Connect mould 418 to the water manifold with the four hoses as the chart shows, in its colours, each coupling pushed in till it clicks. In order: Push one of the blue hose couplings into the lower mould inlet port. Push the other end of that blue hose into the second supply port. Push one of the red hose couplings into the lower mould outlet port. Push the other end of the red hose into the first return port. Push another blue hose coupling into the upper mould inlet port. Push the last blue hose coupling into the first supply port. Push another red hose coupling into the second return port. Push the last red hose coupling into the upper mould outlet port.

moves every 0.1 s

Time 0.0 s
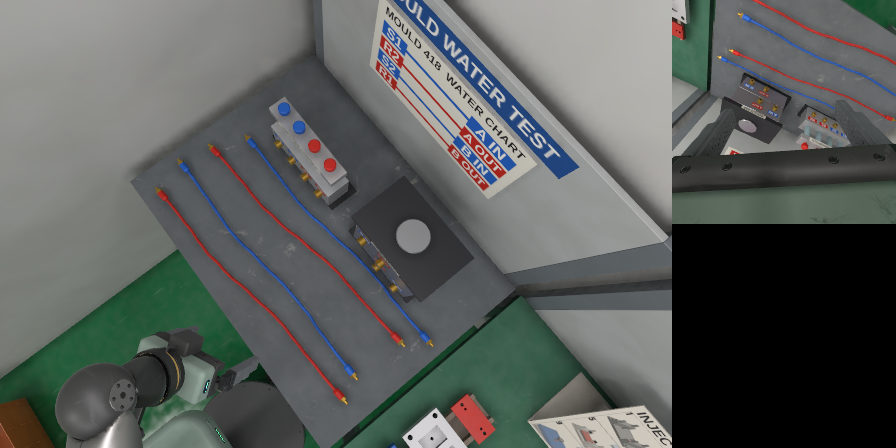C579 R454675231534593515411526538110e452633134

hold
B500500505
B500500519
B500500536
B500500550
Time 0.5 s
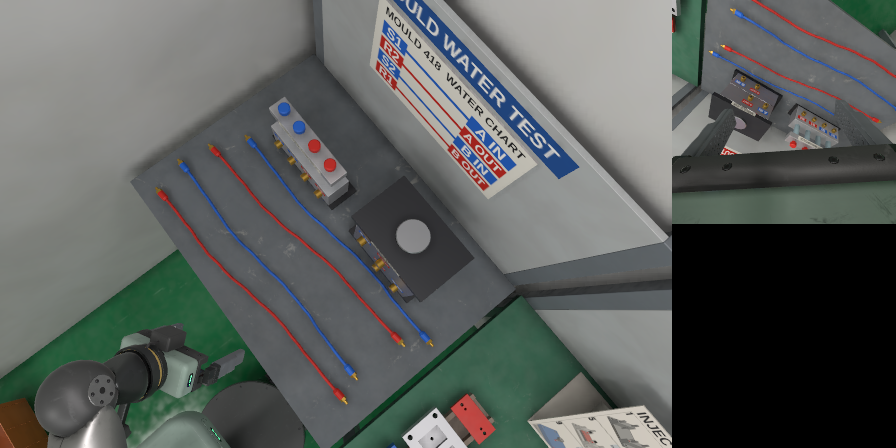C579 R446675234533593518409526531110e451633136

B500500559
B500500563
B500500561
B500500553
B500500540
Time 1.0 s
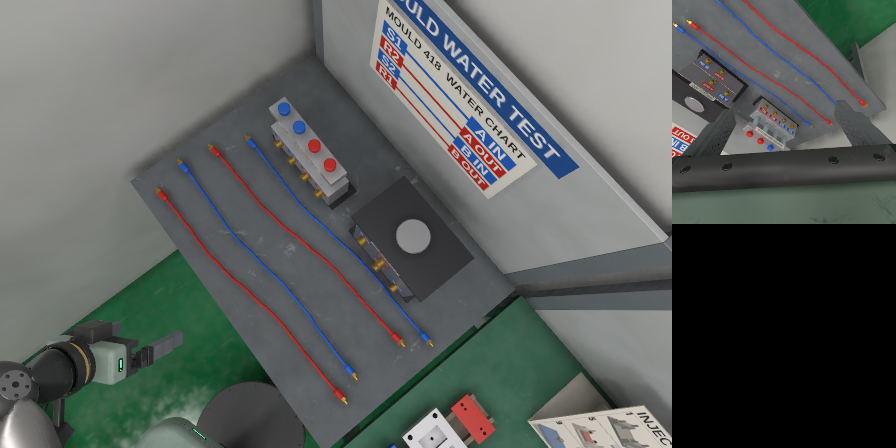C579 R423674237529593524404526512110e448633143

B500500524
hold
hold
hold
hold
hold
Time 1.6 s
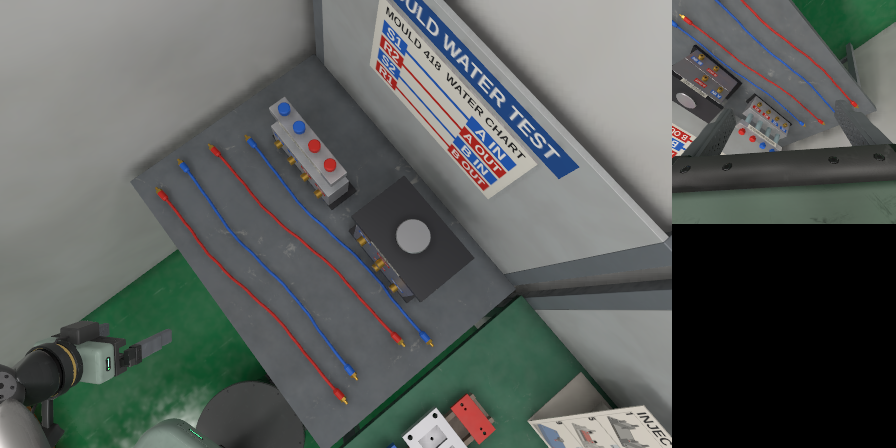C579 R419675237527593525404526508110e447633145

R500502500
R500507500e500507500
R500515500e500516500
R500520500e500521500
R500520500e500521500
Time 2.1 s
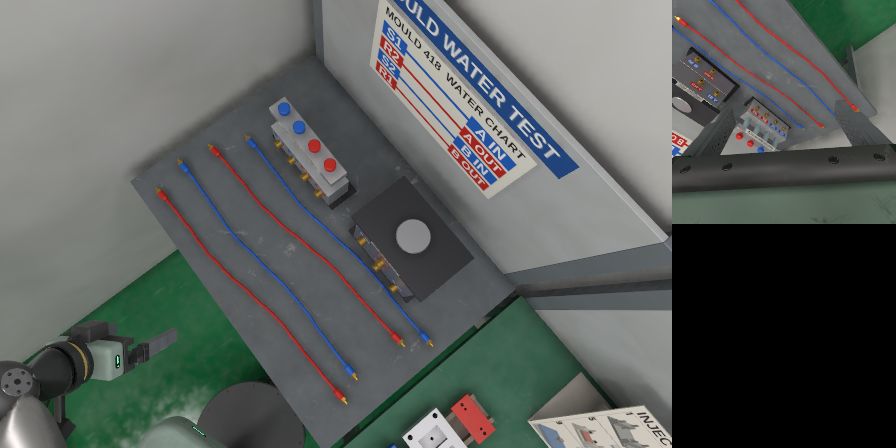C579 R419681237527593525404526508110e447639145

R500515500e500517500
R500507500e500508500
hold
hold
hold
hold
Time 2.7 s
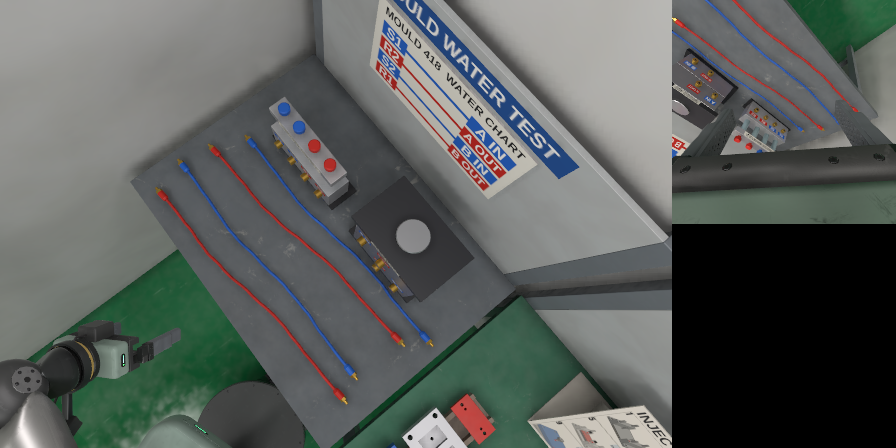C579 R419685237527593525404526508110e447643145

R500500500503510503500
R500500500506522506500
R500500500510533509500
R500500500513542512500e487497492
R500500500513546513500
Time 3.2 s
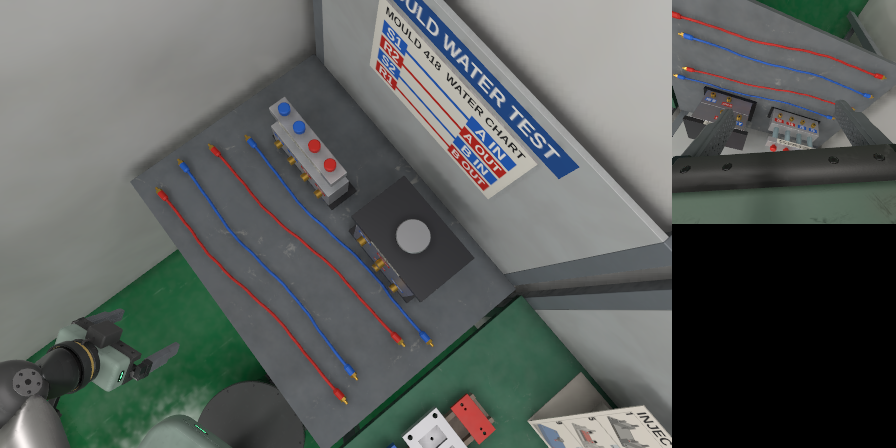C579 R419685237527593526417509555110e442641141

R500500501513547513500
R500500500513547513500e491498496
R500500499514547513500
R500500500514547513500
R500500500514547513500
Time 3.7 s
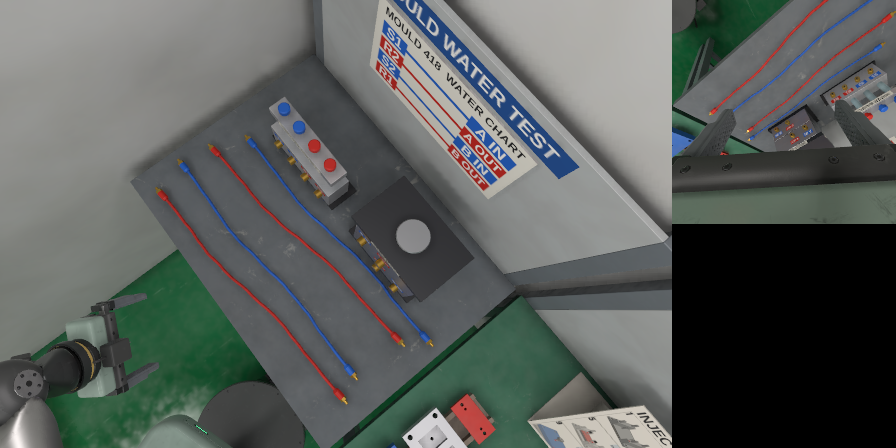C579 R418685237528593526494475597110e436640139

R500500500513547513500
R500500500513547514500e497500499
R500500500514547513500
R501500500514546513500
R500501500513547513500
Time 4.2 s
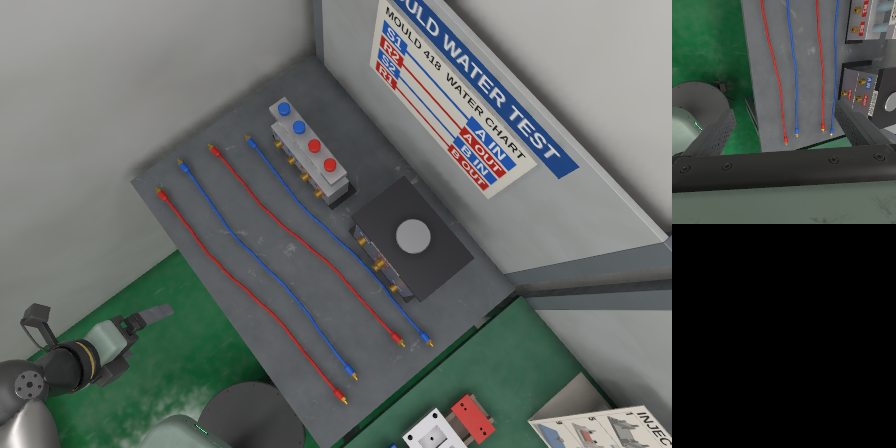C579 R419685237528593526576463553110e433640138

R500501500513547513500
R500500500514547513500
R500500500514545513500
R500500500511539511500e501500500
R501501499508530509497
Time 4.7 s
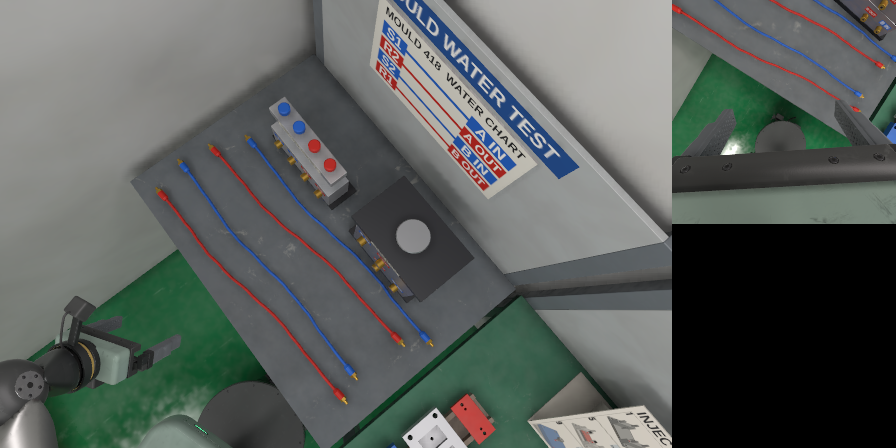C579 R419685237528593525593481467110e431640137

R505505498505518505500
R512510495503510502489
R522519491502511500500
R531527487502514500489
R535531486502515500500
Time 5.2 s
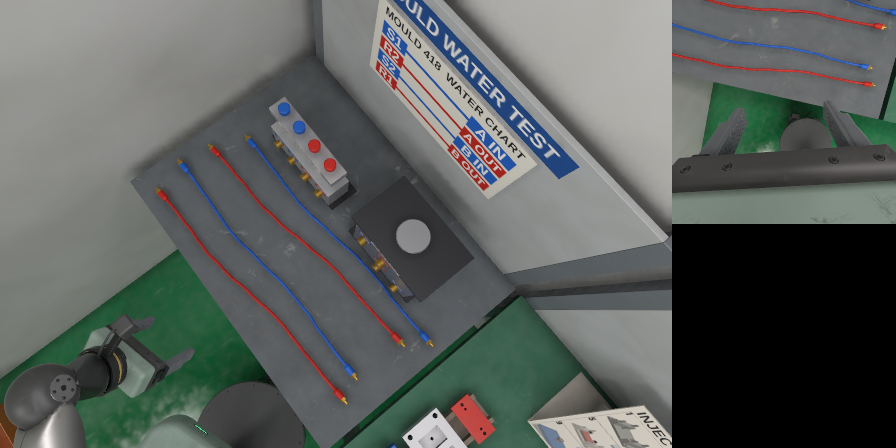C579 R428693233531592523579488440085e436640133

R537533485503516501489
R538533485503517501500e515503488
R539532486503517500494e511502491
R539531489502517500500e503501495
R541530492502517500495
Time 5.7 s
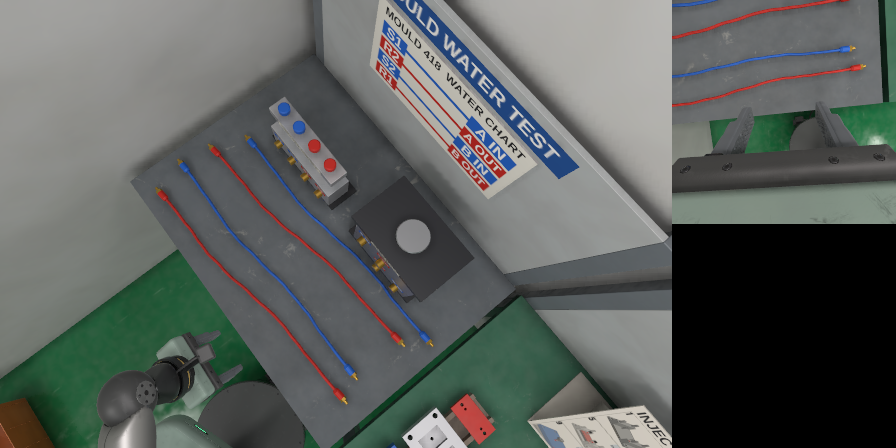C579 R449711225537591517556493418068e442641127

R543529496503517501500
R544527498503517501496
R545526498503517500500
R544527499503517500496
R544527499503517500500
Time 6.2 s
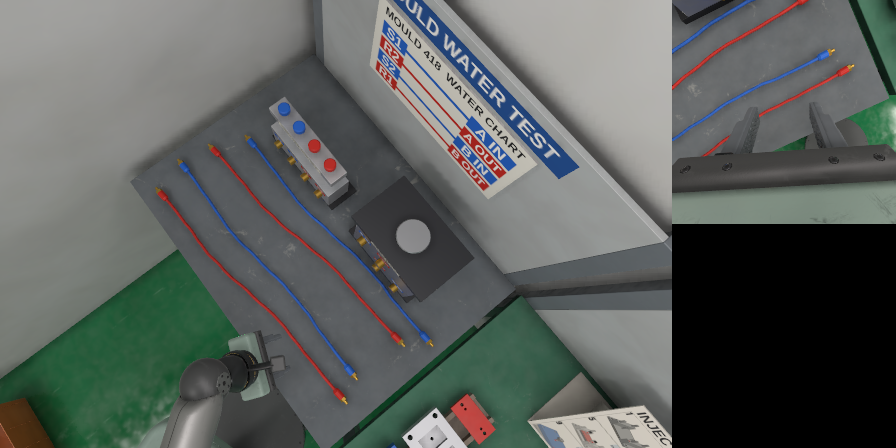C579 R474727223540591509526498403055e432640136

R543526499503516500495
R544526499503516500500
R545526500503517500496
R545527500503517500500
R545527499503517500496
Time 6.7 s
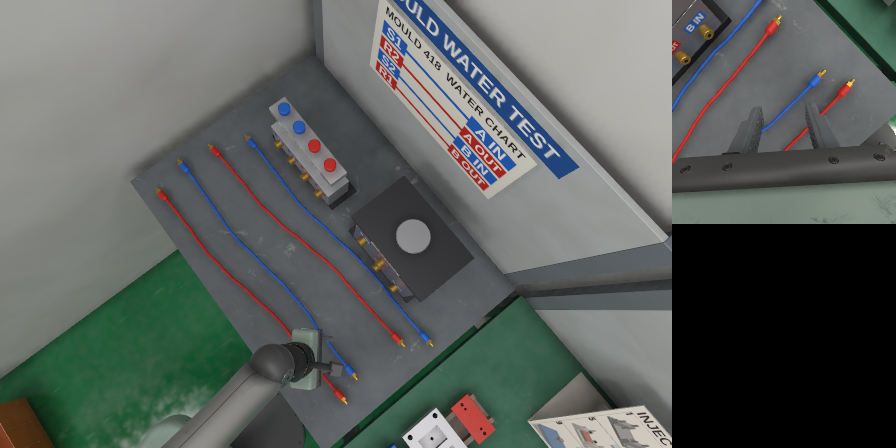C579 R498742222541591500493503400046e418645166

R544527500503516500500
R544528500503516500495
R544528499503517501500
R543527500503517501496
R543527501503516500500
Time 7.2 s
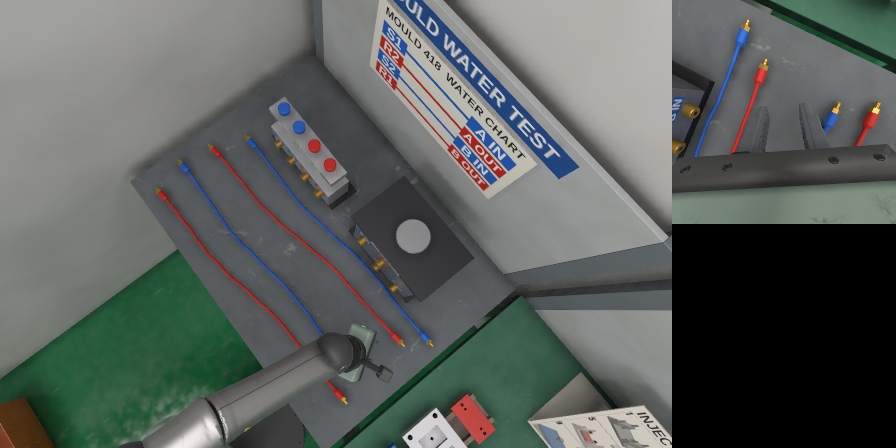C579 R523757220539592491461508408033e430658190

R544526502503516500500
R544523506503517500500
R544520510504516500500
R542518513504515500500
R540514514503515500500
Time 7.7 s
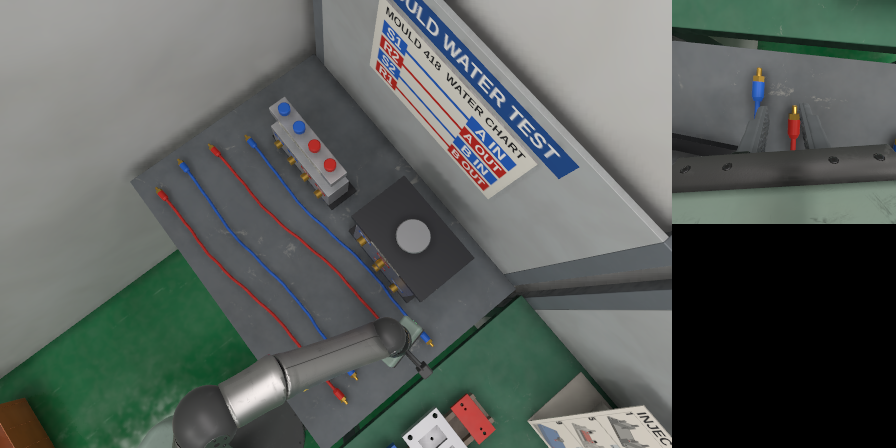C579 R545769223535592485436512424033e450677205

R530511512502511500500
R519507507501507500500
R509502504501503500500
hold
hold
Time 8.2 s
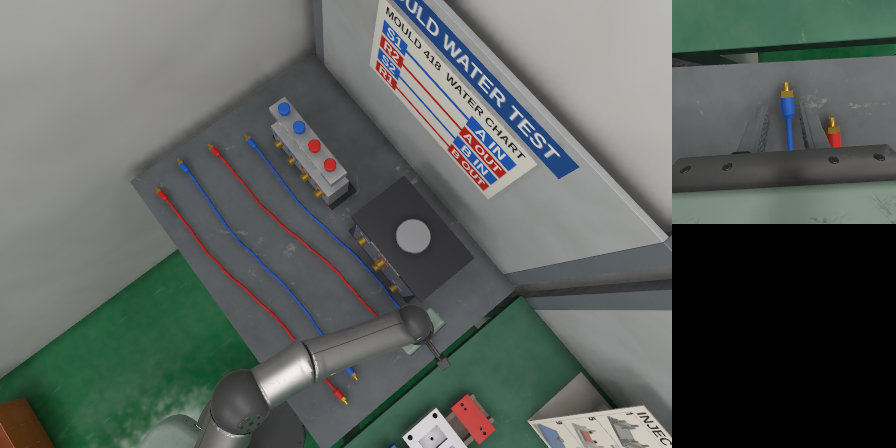C579 R557773227532593482425514435033e459686208

hold
R501505499
R502511498500501500497
R503516497
R503517498
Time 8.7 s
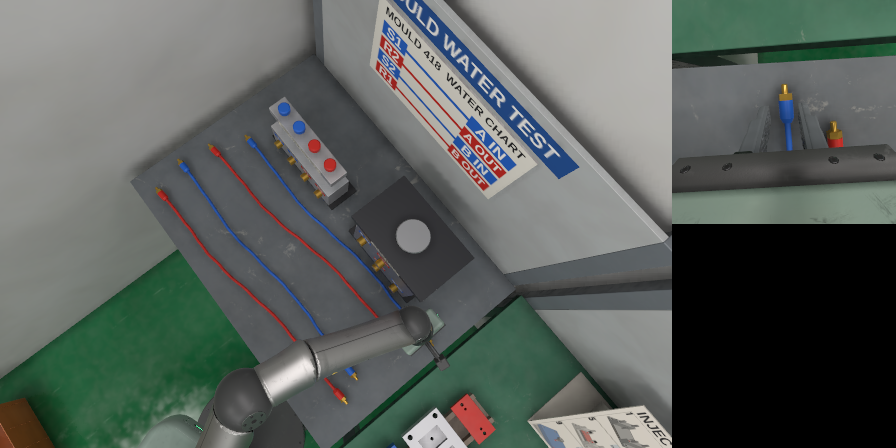C579 R558777226532593482425514436030e460688208

R502515499
R500510500
R500504500
R500501500500500500497
hold
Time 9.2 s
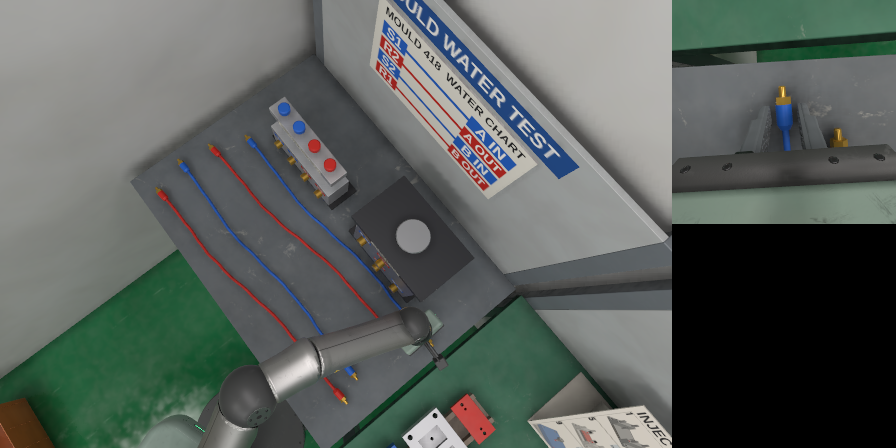C579 R559782226532593482425514436027e462690209

R500500500500500500473
hold
hold
hold
hold
R500497500500498500500
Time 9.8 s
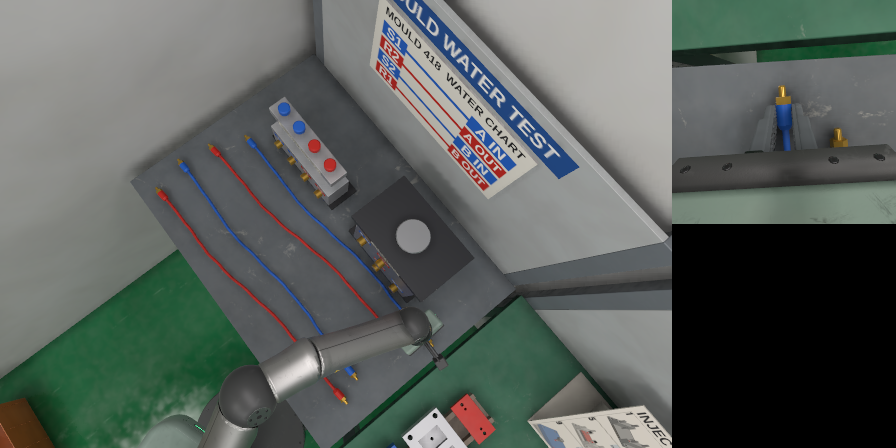C579 R559782226532593482425514436016e462691209

R500494500500495500500
R500490499500492500500
R499488498500488500500
R497487494499485500500
R496488490499483500500e494478487
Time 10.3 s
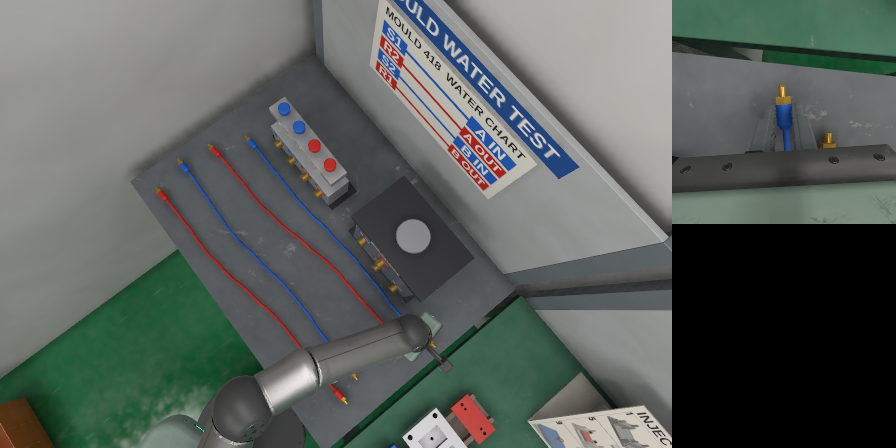C579 R558777225535593488438513422016e460683205

R494491486499482500500e495476484
R492493483499482500500
R492495482499482500500
R492496482499482500500
R491495482499482500500
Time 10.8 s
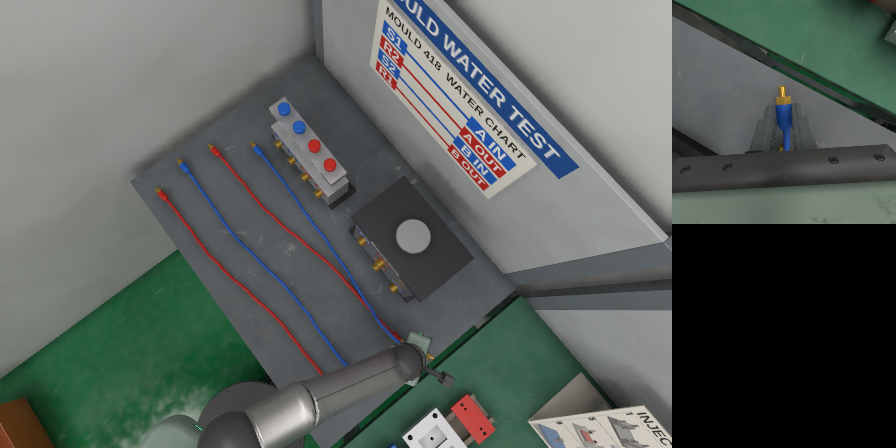C579 R554773216538593499469512406016e459669193

R491495481499483500500
R491495481499483500500
R491496481499482500500
R491495481499482500500
R491495481499482501500
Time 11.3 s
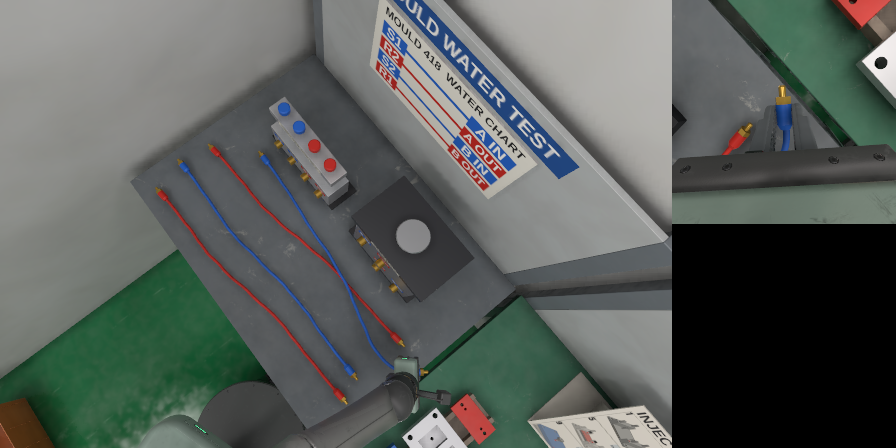C579 R549770205537592511503510401016e461658176

R491495481499482501500
R491496481499482500500
R491496481499482500500
R491495482499482500500
R490496483499483500500
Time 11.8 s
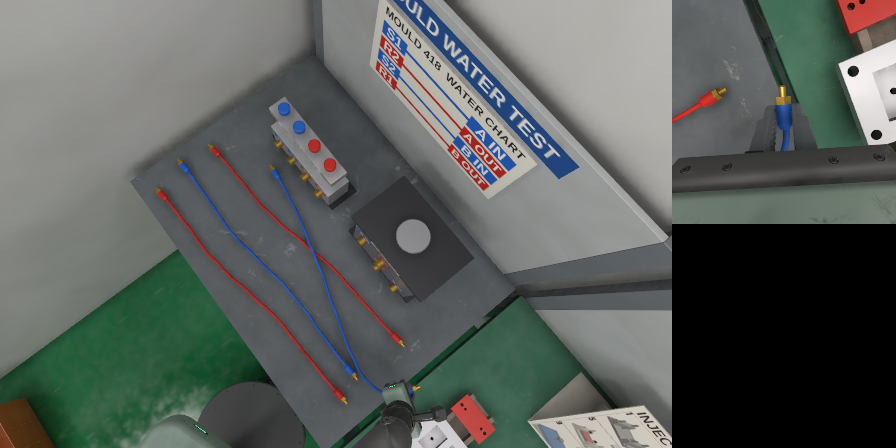C579 R543768195531593521537508407016e463652158

R489497487499484500500
R488498499499486501500
R486500512500490501500
R483503527500494500500
R482505538500496500500
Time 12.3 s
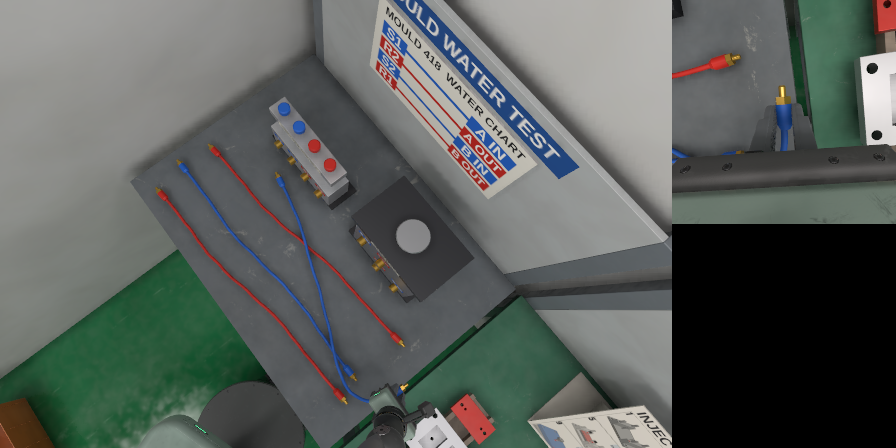C579 R536767198526593526557507418016e462650154

R481506546
R481506548500499500500
R483505549
R486505549500499500500
R490506549500498500500
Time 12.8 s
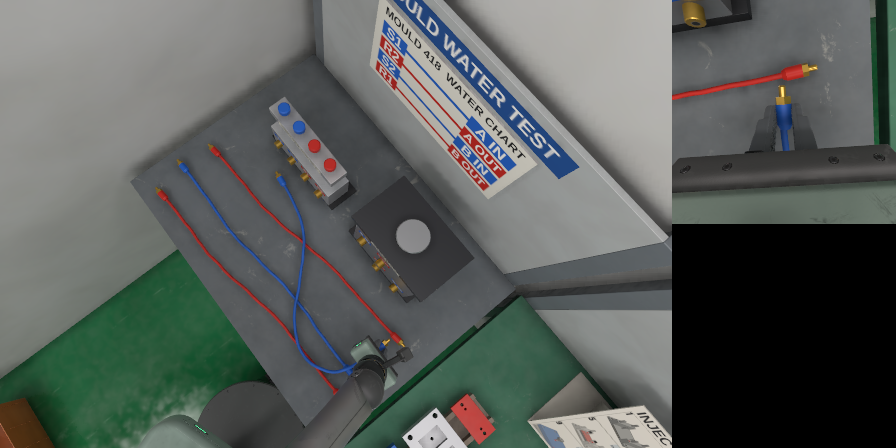C579 R527771225524593526559507420016e460654169

R494505549
R497504545
R499503539500499499500
R501502528
R501502517
